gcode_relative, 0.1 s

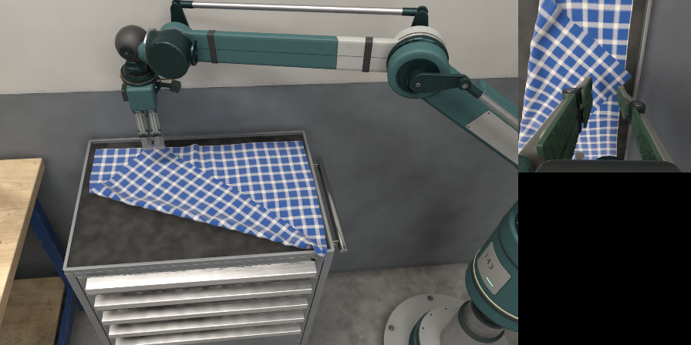R 1127 -352 100, -2 -1 -100, 0 -100 1, 47. Camera 963 621 1014, -10 -66 -74, -99 11 4

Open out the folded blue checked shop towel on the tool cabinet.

G91 G1 X0.8 Y-0.4 Z0.0
